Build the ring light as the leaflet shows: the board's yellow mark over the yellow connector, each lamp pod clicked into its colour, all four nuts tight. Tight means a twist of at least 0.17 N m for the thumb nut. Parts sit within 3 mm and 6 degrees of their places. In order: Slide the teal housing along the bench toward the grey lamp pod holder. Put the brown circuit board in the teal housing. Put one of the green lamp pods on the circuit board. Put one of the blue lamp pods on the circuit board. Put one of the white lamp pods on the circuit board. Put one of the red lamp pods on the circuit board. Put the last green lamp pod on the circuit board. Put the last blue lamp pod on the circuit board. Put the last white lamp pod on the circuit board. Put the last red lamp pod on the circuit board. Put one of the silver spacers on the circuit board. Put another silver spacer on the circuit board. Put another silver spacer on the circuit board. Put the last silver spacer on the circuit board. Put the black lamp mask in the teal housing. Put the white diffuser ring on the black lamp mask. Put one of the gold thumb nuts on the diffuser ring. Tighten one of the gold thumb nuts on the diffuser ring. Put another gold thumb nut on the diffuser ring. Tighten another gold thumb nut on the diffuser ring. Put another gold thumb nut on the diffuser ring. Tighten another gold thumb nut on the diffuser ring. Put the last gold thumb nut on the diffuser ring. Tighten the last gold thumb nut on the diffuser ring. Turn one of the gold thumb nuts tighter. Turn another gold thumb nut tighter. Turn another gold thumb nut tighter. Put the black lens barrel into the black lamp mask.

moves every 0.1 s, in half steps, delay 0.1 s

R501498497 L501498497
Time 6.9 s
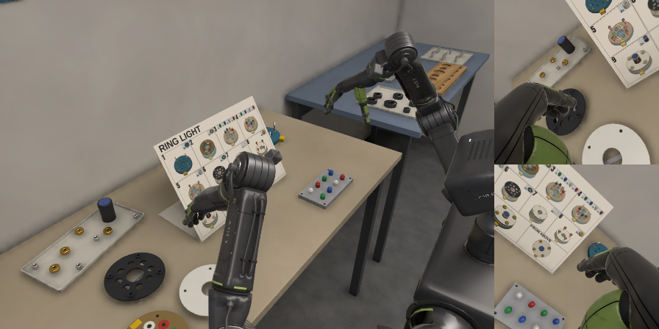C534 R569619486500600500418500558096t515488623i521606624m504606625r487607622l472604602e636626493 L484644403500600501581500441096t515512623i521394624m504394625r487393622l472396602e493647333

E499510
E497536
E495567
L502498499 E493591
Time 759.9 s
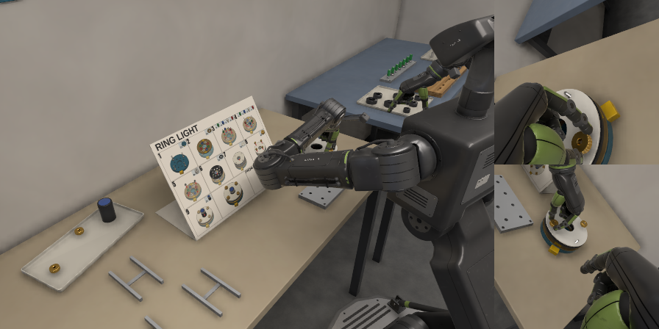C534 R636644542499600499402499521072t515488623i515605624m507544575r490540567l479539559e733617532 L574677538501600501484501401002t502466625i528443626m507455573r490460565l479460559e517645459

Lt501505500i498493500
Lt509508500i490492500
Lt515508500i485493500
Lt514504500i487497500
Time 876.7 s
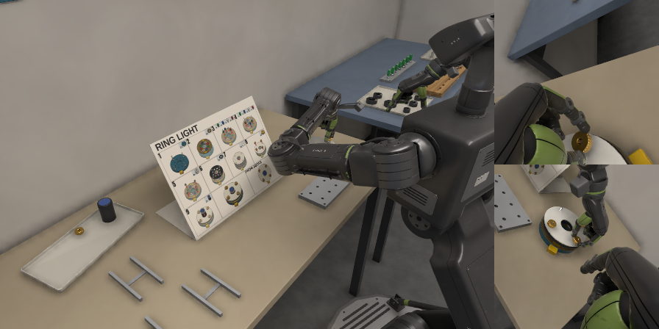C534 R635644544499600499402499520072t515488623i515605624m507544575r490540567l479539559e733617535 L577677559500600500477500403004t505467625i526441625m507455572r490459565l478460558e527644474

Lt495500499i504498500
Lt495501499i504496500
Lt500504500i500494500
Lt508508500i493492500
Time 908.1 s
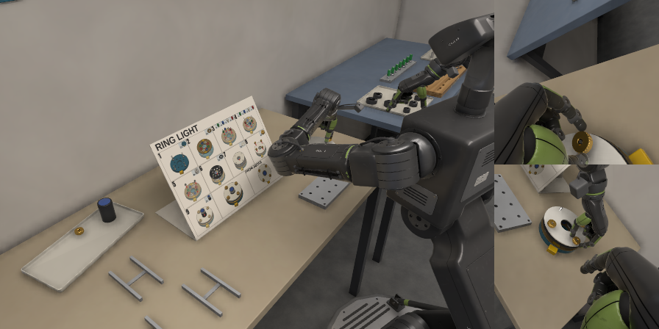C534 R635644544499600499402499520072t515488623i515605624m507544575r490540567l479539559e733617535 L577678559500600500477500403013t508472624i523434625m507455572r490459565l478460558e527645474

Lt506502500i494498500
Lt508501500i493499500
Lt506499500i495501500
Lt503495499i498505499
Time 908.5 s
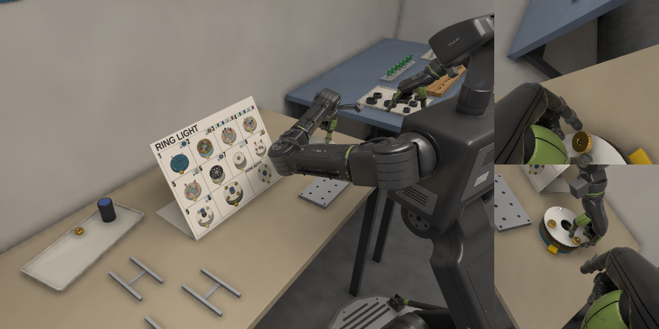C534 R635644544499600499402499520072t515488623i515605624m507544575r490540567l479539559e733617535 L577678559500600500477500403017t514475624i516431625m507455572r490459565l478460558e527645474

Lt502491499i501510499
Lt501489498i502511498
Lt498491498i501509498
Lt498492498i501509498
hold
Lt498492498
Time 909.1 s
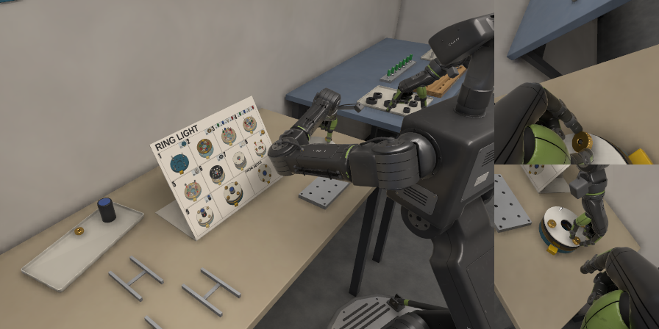C534 R635644544499600499402499520072t515488623i515605624m507544575r490540567l479539559e733617535 L577678559500600500477500403010t515470624i515435625m507455572r490459565l478460558e527645474

Li502509498
hold
hold
Lt498491498i502509497
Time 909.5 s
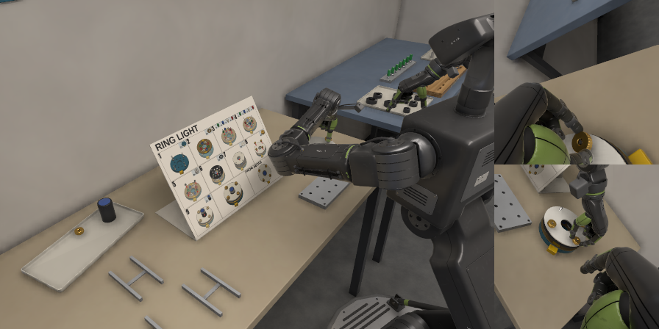C534 R635644544499600499402499520072t515488623i515605624m507544575r490540567l479539559e733617535 L577678559500600500477500403010t514470624i516436625m507455572r490459565l478460558e527645474

hold
Lt499501500i501499500
Lt500504500i501495500
Lt500505500
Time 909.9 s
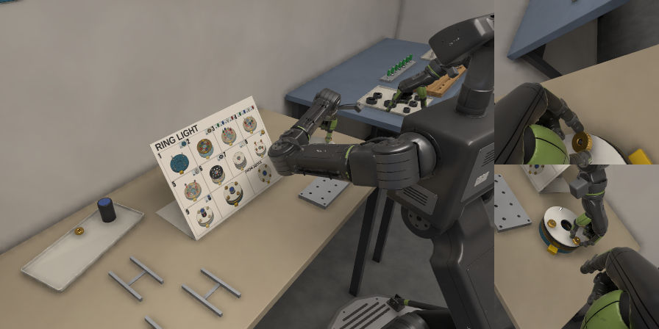C534 R635644544499600499402499520072t515488623i515605624m507544575r490540567l479539559e733617535 L577678559500600500477500403011t513471624i517435625m507455572r490459565l478460558e527645474

Li499497500
Lt502502500i498499500
Lt503500500i497499500
Lt504500500
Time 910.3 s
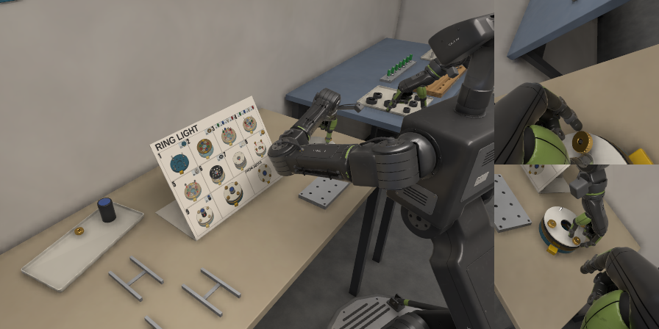C534 R635644544499600499402499520072t515488623i515605624m507544575r490540567l479539559e733617535 L577678559500600500477500403017t514475624i516431625m507455572r490459565l478460558e527645474

Lt502497500i499503500
Lt501492499i501508499
Lt500488498i501512498
Lt498490498i502510498
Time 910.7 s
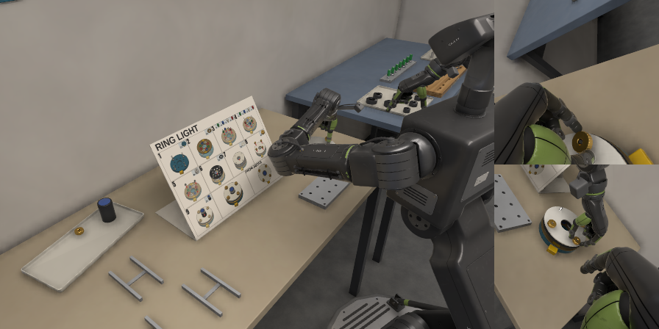C534 R635644544499600499402499520072t515488623i515605624m507544575r490540567l479539559e733617535 L577678559500600500477500403011t517471624i515435625m507455572r490459565l478460558e527645474

Li501509498
hold
hold
Lt498492498
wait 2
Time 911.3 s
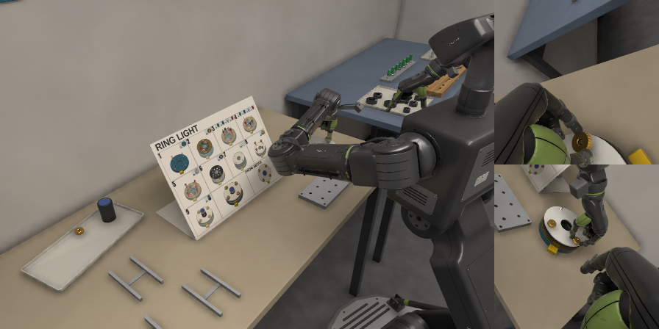C534 R635644544499600499402499520072t515488623i515605624m507544575r490540567l479539559e733617535 L577678559500600500477500403010t515470624i515436625m507455572r490459565l478460558e527645474

Li502508498
hold
Lt500492498
Lt500497499i500503499
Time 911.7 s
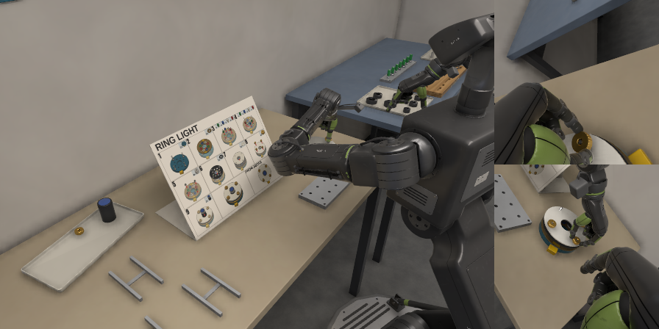C534 R635644544499600499402499520072t515488623i515605624m507544575r490540567l479539559e733617535 L577678559500600500477500403010t514470624i516436625m507455572r490459565l478460558e527645474

Lt500503500i500497500
Lt500505500i500495500
hold
hold
Li499499500
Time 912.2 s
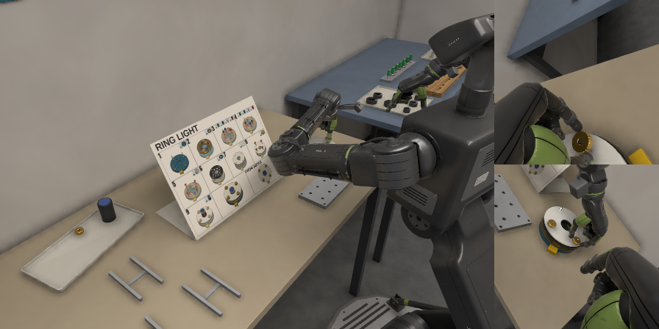C534 R635644544499600499402499520072t515488623i515605624m507544575r490540567l479539559e733617535 L577678559500600500477500403016t515474624i516432625m507455572r490459565l478460558e527645474

hold
Li500501500
Li500500501m500500501r500500501l500501501
Lm500501503
Li499500500
hold
Ll501500501
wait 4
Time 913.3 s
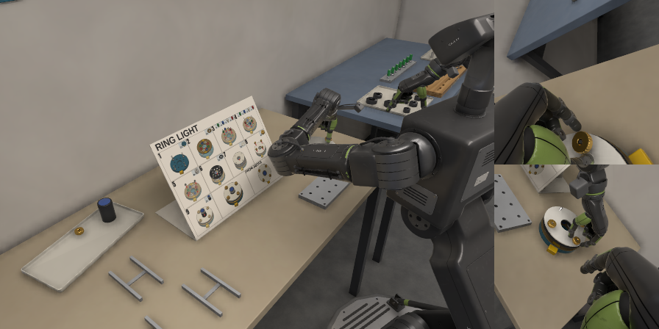C534 R635644544499600499402499520072t515488623i515605624m507544575r490540567l479539559e733617535 L577678559500600500477500403017t515475624i515431625m507456574r490459566l479461560e527645474

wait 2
L499492497t500503500i500497500
L499482497
L499466497
L499456494
L492460483
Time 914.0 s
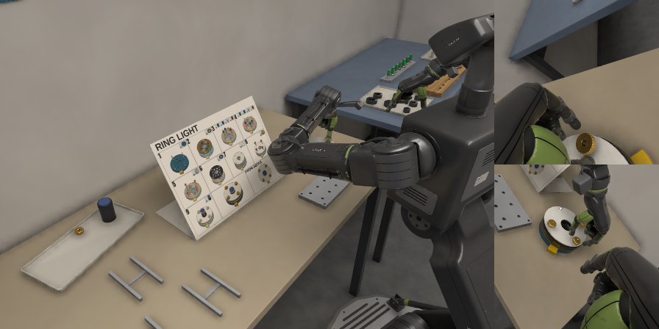C534 R635644544499600499402499520072t515488623i515605624m507544575r490540567l479539559e733617535 L577674559501600500477500403021t514478624i515428626m507456574r490459566l479461560e527643475

L483468467e476482482
L470478447
L462486431
L459490427
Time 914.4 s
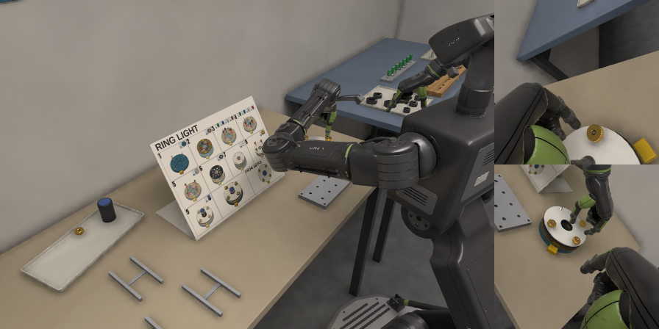C534 R635644544499600499402499520072t515488623i515605624m507544575r490540567l479539559e733617535 L573667553500600501477501403021t514478624i515428626m507456574r490459566l479461560e522640470

L459488427
L459488427
L459490427
L459492427
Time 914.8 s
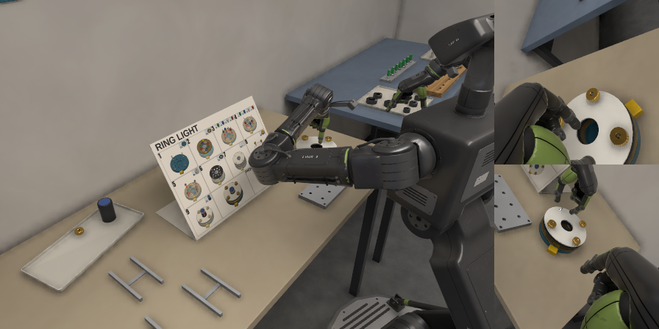C534 R635644544498600499402499520072t515488623i515605624m507544575r490540567l479539559e733617535 L564665537500600501477501403021t514478624i515428626m507456574r490459566l479461560e513640456

L458492426
L458492426
L460490426500498500500
L461490429
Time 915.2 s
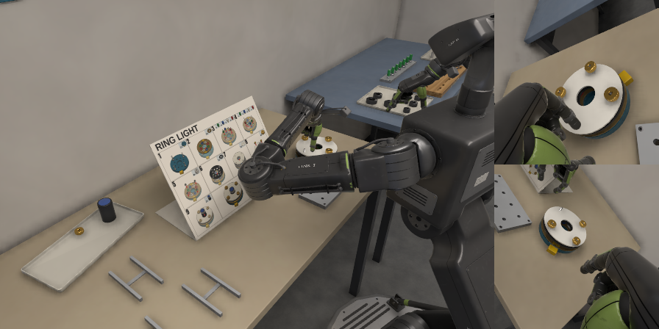C534 R635644544498600499402499520072t515488623i515605624m507544575r490540567l479539559e733617535 L555664521500600501477501403021t514478624i515428626m507456574r490459566l479461560e506639438

L462488431
L466490439498500499500
L473494451
L482496466
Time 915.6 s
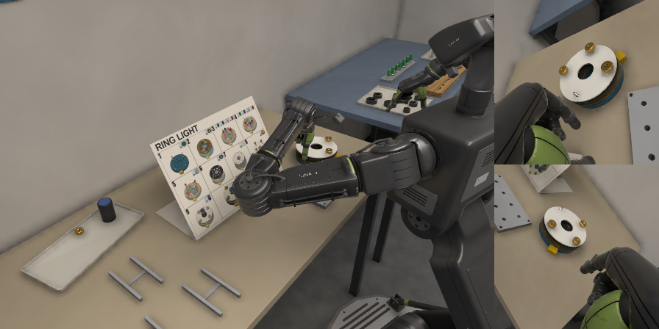C534 R635644544499600499402499520072t515488623i515605624m507544575r490540567l479539559e733617535 L547662507501600501478501402021t514478624i515428626m507456574r490459566l479461560e504635420

L489496481
L496498492
L499498497
hold
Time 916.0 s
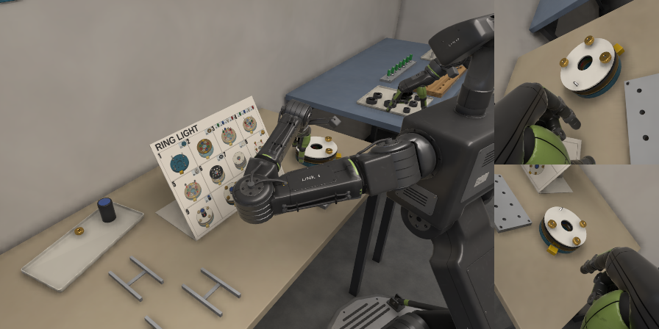C534 R635644544499600499402499520072t515488623i515605624m507544575r490540567l479539559e733617535 L544661502501600501478501402021t514478624i515428626m507456574r490459566l479461560e504633413

hold
hold
hold
L500500500
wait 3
B500502500
B499508501
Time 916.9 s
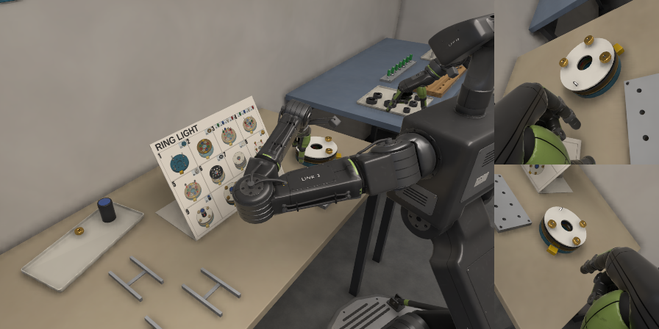C534 R635644544499600499402499520072t515488623i515605624m507544575r490540567l479539559e733617535 L544661502501600500478501402021t514478624i515428626m507456574r490459566l479461560e504633413

B497517503
B495527504
B494536505
B493543507
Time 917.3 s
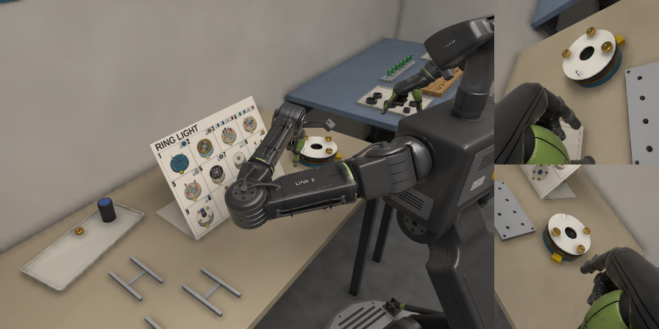C534 R628645538498600499402499519072t515488623i515605624m507544575r490540567l479539559e727617531 L537661496500600500479500402021t514478624i515428626m507456574r490459566l479461560e499633407

B492550508
B491556508
B490560509
B489562510
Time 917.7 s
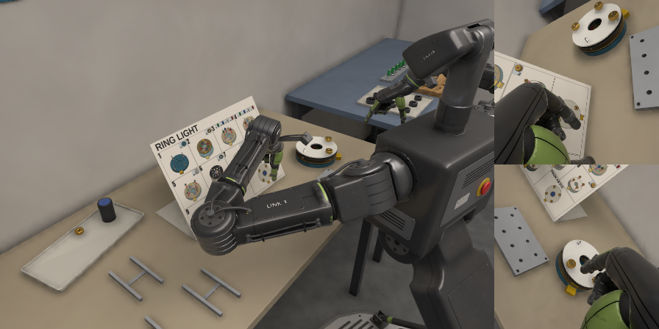C534 R608644522499600499401499517072t515488623i515605624m507544575r490540567l479539559e709617518 L518661477501600500481500402021t514478624i515428626m507456574r490459566l479461560e484633389

B489563510
B490563510
B490562509
B490559509
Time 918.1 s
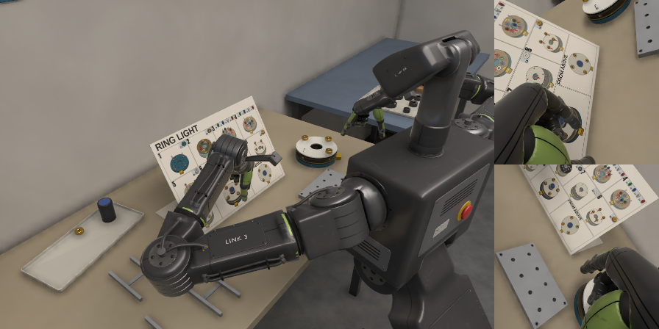C534 R585644502499600499401499514072t515488623i515605624m507544575r490540567l479539559e686617501 L496661454501600501484501401021t514478624i515428626m507456574r490459566l479461560e465633366

B491554508
B492548507
B493541506
B494533505
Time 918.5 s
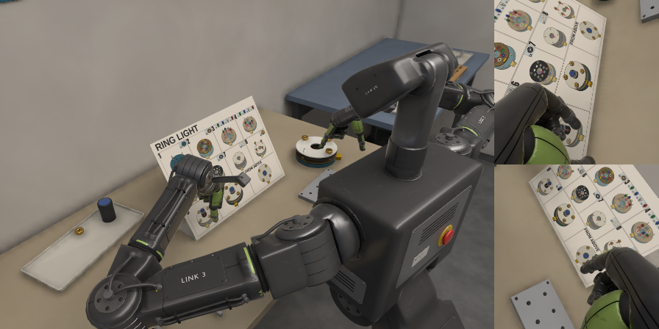C534 R566644484499600499401499512072t515488623i515605624m507544575r490540567l479539559e666617486 L479662434501600501487501401021t514478624i515428626m507456574r490459566l479461560e449633345

B496525504
B498516503
B500507501
B504508501
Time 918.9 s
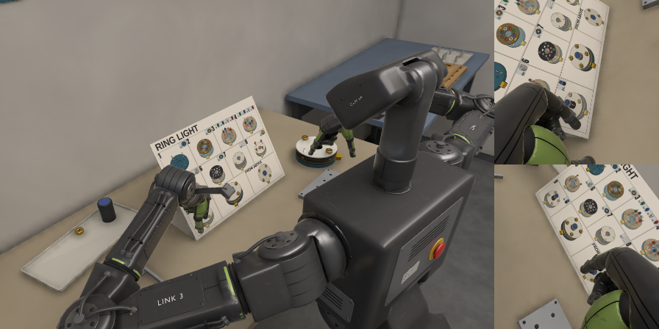C534 R559644477499600499401499510072t515488623i515605624m507544575r490540567l479539559e657617478 L472662426501600501488501401021t514478624i515428626m507456574r490459566l479461560e441633335

B510519503
B517533505
B522543506
B524548507
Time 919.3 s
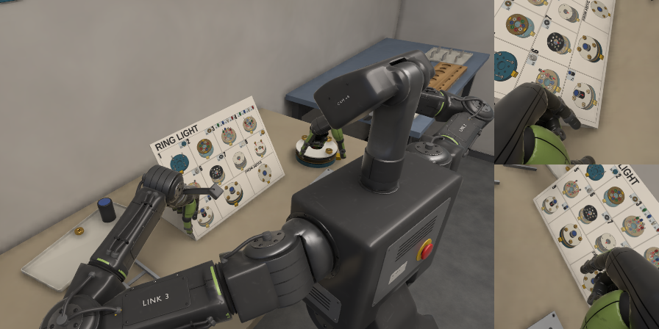C534 R548644476498600499400498510072t515488623i515605624m507544575r490540567l479539559e647617477 L462661424500600500489500401021t514478624i515428626m507456574r490459566l479461560e433633331

B524548507
B521541506
B515531504
B509517503
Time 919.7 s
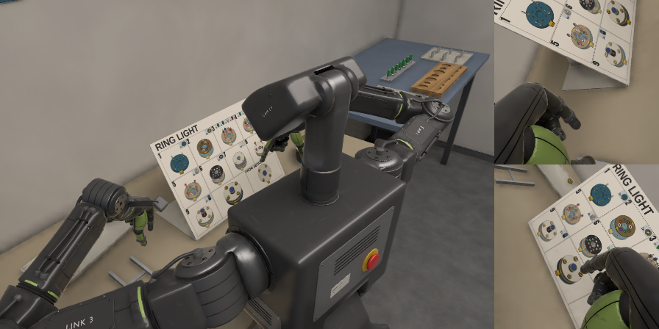C534 R522644470499600499400499507072t515488623i515605624m507544575r490540567l479539559e623617474 L436662416501600501491501400021t514478624i515428626m507456574r490459566l479461560e412633324

hold
hold
hold
hold
